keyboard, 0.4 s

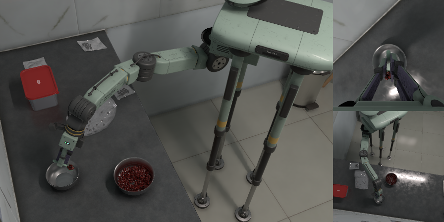R -325 1226 816, -37 89 -26, 15 33 93, 8. Camera 1325, 3 75 66, 100 -4 0

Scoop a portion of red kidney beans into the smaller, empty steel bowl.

> a13 r6 s1 k7 e1 j13 x2
